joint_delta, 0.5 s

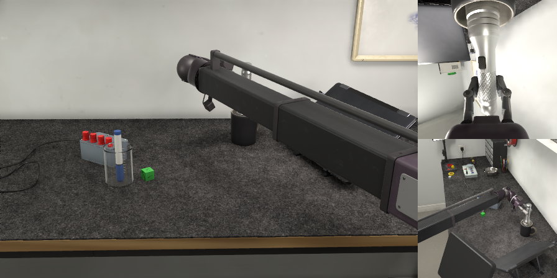R joints -27 276 309 -72 -87 -91, 1094 321 189, 48 -82 -31, 86 50 1, 29. Torso joints 501. Camera -378 490 616, 92 -4 -38, -4 -100 1

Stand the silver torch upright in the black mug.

R499500500490500501471 T442
